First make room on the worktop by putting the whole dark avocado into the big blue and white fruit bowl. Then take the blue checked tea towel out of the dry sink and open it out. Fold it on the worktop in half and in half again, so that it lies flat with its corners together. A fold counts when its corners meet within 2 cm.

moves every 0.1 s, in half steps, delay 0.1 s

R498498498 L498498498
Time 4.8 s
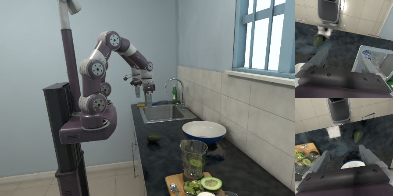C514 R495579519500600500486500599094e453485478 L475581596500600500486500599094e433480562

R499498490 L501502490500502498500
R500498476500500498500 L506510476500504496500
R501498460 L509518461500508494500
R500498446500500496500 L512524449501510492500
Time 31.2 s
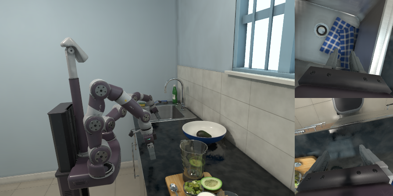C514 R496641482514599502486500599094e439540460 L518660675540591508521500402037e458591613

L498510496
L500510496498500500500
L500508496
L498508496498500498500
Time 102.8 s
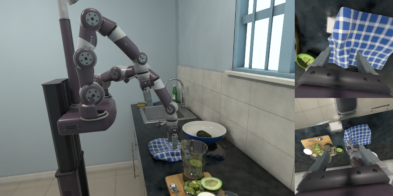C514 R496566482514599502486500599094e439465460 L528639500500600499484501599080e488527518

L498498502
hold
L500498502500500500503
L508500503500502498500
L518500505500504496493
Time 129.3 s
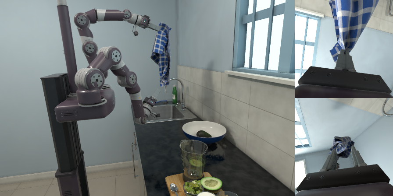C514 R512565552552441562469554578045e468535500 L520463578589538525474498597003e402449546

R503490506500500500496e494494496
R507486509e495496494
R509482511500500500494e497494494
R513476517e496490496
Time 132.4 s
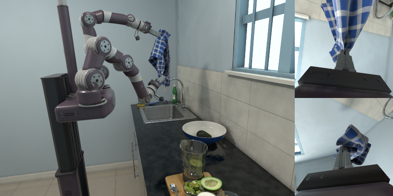C514 R523541564558456568463560571002e464510495 L520472599583544534465493594003e411448546

R500438500487500513500 L491550561503488508500
R502436502487500513500 L490554553503488510500
R502434502487498515500 L488558545501488510500
R498428502487498517500 L487566541499490510500
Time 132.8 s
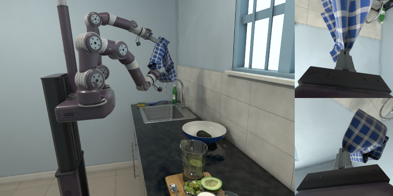C514 R524528565562469572457564564002e459494489 L519484614577548542459488590003e418448550

R494420505485496517500e469420465 L483574539497490512500e513500511
R489416509485496517500e472412472 L479580532497490512500e526500524
R489418513486496519500e474416476 L480582528497492512500e528498524
R489418515486496519500e476424476 L480582522497492512500e517500515
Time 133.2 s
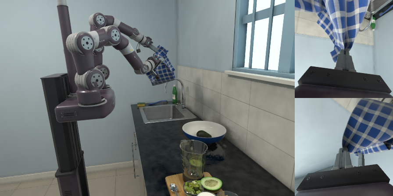C514 R523512567563485576448564556002e452477482 L516500623570555546453487587003e423448554

R489420517484496519500 L483580515495492512500
R487426513480496520500e474442474 L487572507493494511500e515508513
R485430507478496522500e478444476 L488568499493496509500
R481434506476496524500 L489566493493496509500
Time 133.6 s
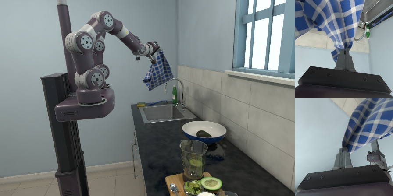C514 R521495571562504578437562547002e447462476 L513517627562563547450486586003e429450559

R479436508474496522500 L491564491491498509500
R479438510474496522500 L491564487491498507500
R477440514474496524500 L489562483491498507500
R477450512476496522500 L492552481493500507500
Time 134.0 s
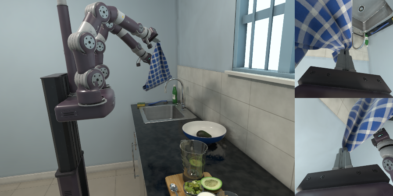C514 R518481573557529577425557534002e444455473 L511533625557570544449488585003e434453563

R481458506481496516500 L496542482496500506500
R486468503487498511500 L498532482496498504500
R488478501491498509500 L497520484496498504500
L497508490
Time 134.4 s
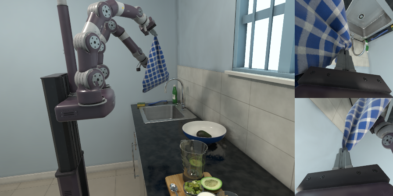C514 R514471576550548572417551524002e446454478 L511543622553574541449489585003e438455565

hold
hold
R496496496
L498496496500500500540
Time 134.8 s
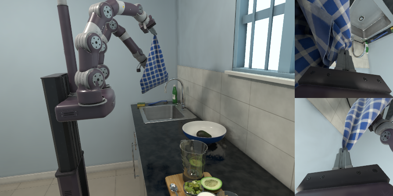C514 R513470576549550572416550522002e446454479 L511544621552575540449490585003e439455566

L498498496500500500540
L498498498500500500540
L498496498500500500511
hold
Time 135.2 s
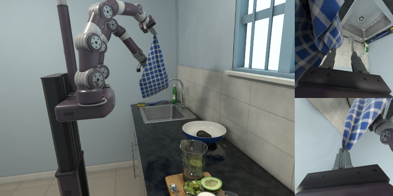C514 R513470576549550572416550522002e446454479 L511544621552575540449490585048e439455566

hold
hold
L494498501502502500500
L485504509502504500500
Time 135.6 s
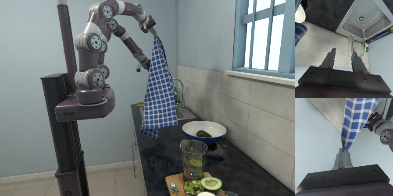C514 R513470576549550572416550522002e446454479 L510544621552575540449490585050e439455566

L473512514500506500500
L462518519500506500500
L452526524502508500500e480534504
L447534532502512502500e492516519
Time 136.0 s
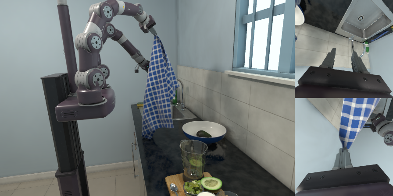C514 R513470576549550572416550522002e446454479 L506547625554575539452489587050e433464564

Re500502500 L449540534502512502500e494520524
Re500498500 L453548532502510502500e496528526
Re500496500 L455552530502508502500e498530530
Re500496500 L456554526502508500500e499532534
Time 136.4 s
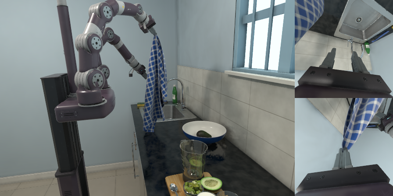C514 R513470576549550572416550522002e446454479 L495556633557575535460488591050e431469568

L462550521502508500500e501526536
L471544516502506500500e501522534
L479538510500504500500
L486528505500504502500
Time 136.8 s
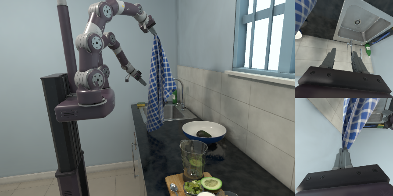C514 R513470576549550572416550522002e446454479 L487567638559574532466488593050e431475576

L492516501
L494506498
hold
hold
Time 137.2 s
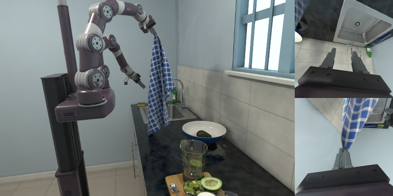C514 R513470576549550571416550522002e446454479 L485572639559575530468488594050e431478579

hold
hold
L500498498
L502498500
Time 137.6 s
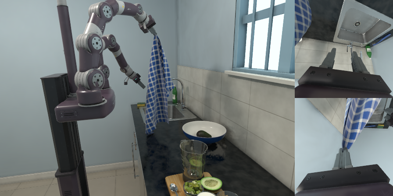C514 R513470576549550572416550522002e446454479 L485572639559575530467488594050e431478579

hold
hold
hold
hold
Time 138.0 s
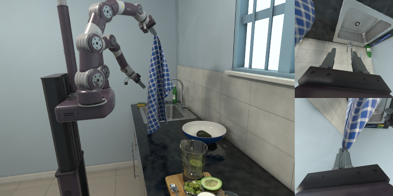C514 R513470576549550572416550522002e446454479 L486572640559575530467488594050e431478579

hold
hold
hold
hold
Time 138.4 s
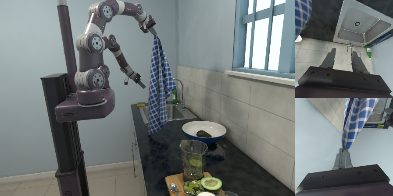C514 R513470576549550572416550522002e446454479 L486572640559575530467488594050e431478579

hold
hold
hold
hold
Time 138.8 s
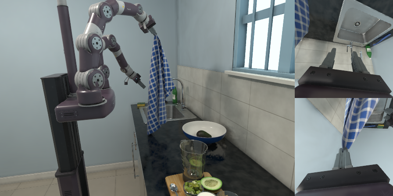C514 R513470576549550572416550522002e446454479 L486572640559575530467488594050e431478579

hold
hold
hold
hold
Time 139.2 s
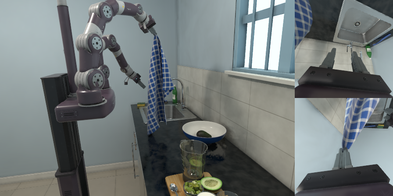C514 R513470576549550572416550522002e446454479 L486572640559575530467488594050e431478579

hold
hold
hold
hold
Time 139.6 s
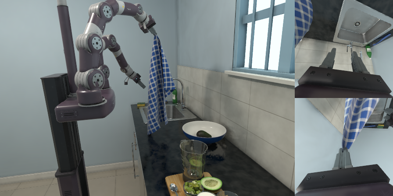C514 R513470576549550572416550522002e446454479 L486572640559575530467488594050e431478579

hold
hold
hold
hold
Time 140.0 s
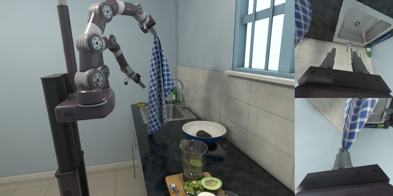C514 R513470576549550572416550522002e446454479 L486572640559575530467488594050e431478579

hold
hold
hold
hold
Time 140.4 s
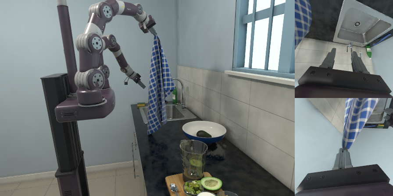C514 R513470576549550572416550522002e446454479 L486572640559575530467488594050e431478579

hold
hold
hold
hold
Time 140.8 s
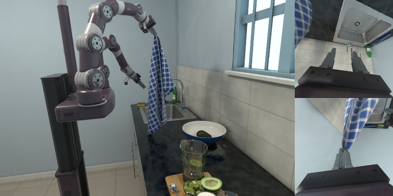C514 R513470576549550572416550522002e446454479 L486572640559575530467488594050e431478579

hold
hold
hold
hold
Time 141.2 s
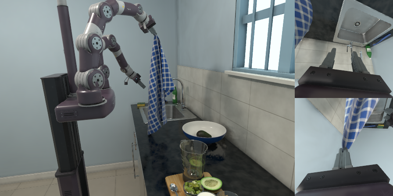C514 R513470576549550572416550522002e446454479 L486572640559575530467488594050e431478579

hold
hold
hold
hold
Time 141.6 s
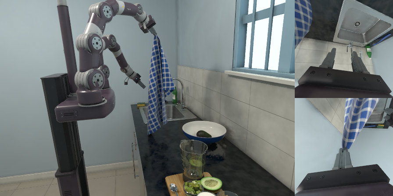C514 R513470576549550572416550522002e446454479 L486572640559575530467488594050e431478579

hold
hold
hold
hold
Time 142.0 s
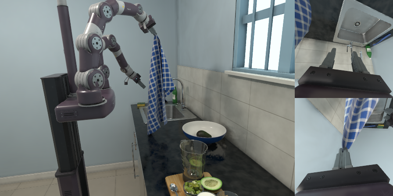C514 R513470576549550572416550522002e446454479 L486572640559575530467488594050e431478579

hold
hold
hold
hold
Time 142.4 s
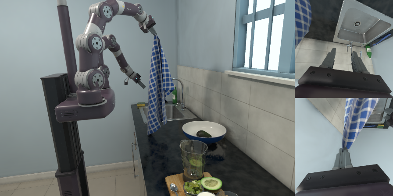C514 R513470576549550572416550522002e446454479 L486572640559575530467488594050e431478579

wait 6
R498496496502502504500
R499496494505506508500
R500494494509510511500
R500492494513512515500
R500490494514514521500
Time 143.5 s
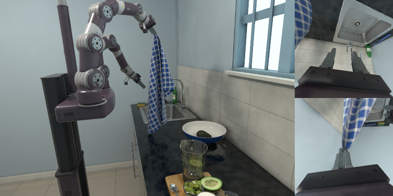C514 R514470576549550571415544528002e446454479 L486572640559575530467488594050e431478579

R501488492516516523500
R501490492518518524500
R500490494518518524500
R500492494518518524500
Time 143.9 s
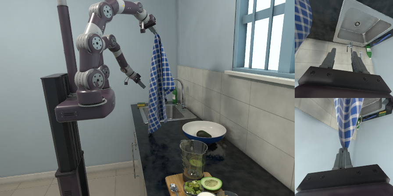C514 R514468575549550571413525543002e447454478 L486572640559575530467488594050e431478579

R501492492518518526500
R499492492518518526500
R499490492518518526500
R501490492518518526500
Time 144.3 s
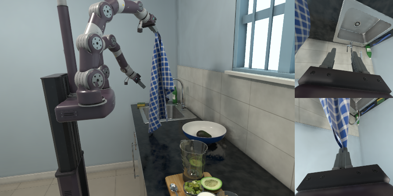C514 R515467574549550571417502556002e447454478 L486572640559575530467488594050e431478579

R501492492518518524500
R499494494518520524500
R499494494518518526500
R499492492518518524500
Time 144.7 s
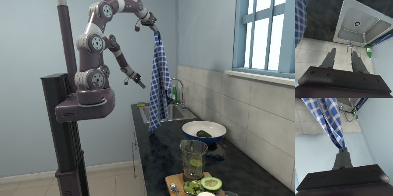C514 R515466574550550571429478566002e447454478 L486572640559575530467488594050e431478579

R499492492518518524500
R499494494518518524500
R500494494518518524500
R499494494520518524500
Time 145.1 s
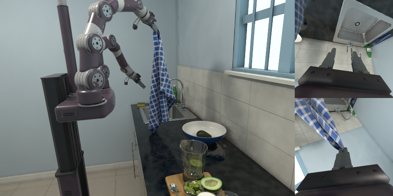C514 R515465573551550571444456571002e446453478 L486572640559575530467488594050e431478579

R499494494520518526500
R499494492518516526500
R499494492518518524500
R499494494520518524500
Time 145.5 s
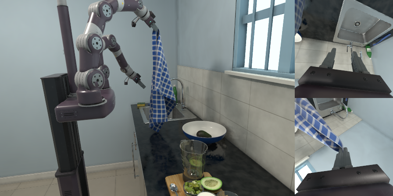C514 R515464572550549571464437569002e446453477 L486572640559575530467488594050e431478579

R499494494520518524500
R499494494518518524500
R499496494518518524500
R499496494516514521500
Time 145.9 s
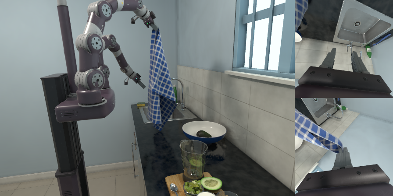C514 R515463572552548571487423562002e446453477 L486572640559575530467488594050e431478579

R499496494513512517500
R499496494509510513500
R498496496507506509500
hold
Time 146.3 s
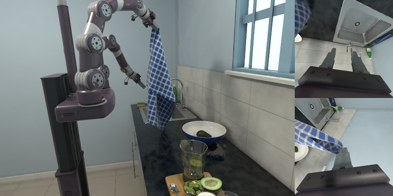C514 R515462571552549570504416555002e446453477 L486572640559575530467488594050e431478579

R498498496
hold
hold
hold
